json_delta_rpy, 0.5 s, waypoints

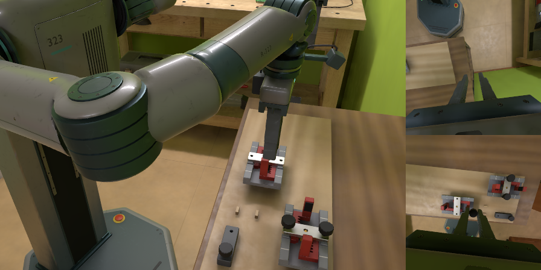R 572 46 145, 0 0 -100, 24 -97 0, 24. L 491 501 187, 0 0 -100, -29 96 0, 33. Base. Camera 767 -527 608, -42 69 -59, 85 52 -1

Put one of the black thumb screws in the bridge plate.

{"right": {"position": {"x": 3.3, "y": 57.6, "z": -10.1}, "rotation": {"roll": -0.1, "pitch": -0.1, "yaw": 31.7}, "grip": 0.17}, "left": {"position": {"x": 0.2, "y": 0.0, "z": -0.2}}, "base": {"forward": 0.1, "left": 0.1, "turn_left": 0.0}}
